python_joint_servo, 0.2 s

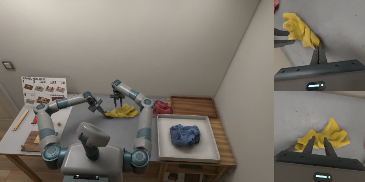R joints 87 10 -87 64 -94 91 -125, 723 -26 85, -1 -1 -100, -2 -100 1, 40. L joints 82 38 -88 101 -94 66 -63, 647 105 61, 13 -36 -92, -80 51 -31, 3. Torso joints 655. Base. Camera -354 -232 1349, 71 2 -70, 5 -100 2
right.servo_j([1.513, 0.169, -1.523, 1.115, -1.635, 1.588, -2.176])
right.gripper.move(0.040)
left.servo_j([1.424, 0.668, -1.537, 1.755, -1.640, 1.146, -1.100])
left.gripper.move(0.003)
torso.move(0.655)
base.move(0.000, 0.000, 0.000)

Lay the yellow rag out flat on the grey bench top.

right.servo_j([1.487, 0.080, -1.537, 0.979, -1.657, 1.548, -2.243])
left.servo_j([1.403, 0.693, -1.522, 1.764, -1.631, 1.106, -1.205])
left.gripper.move(0.005)
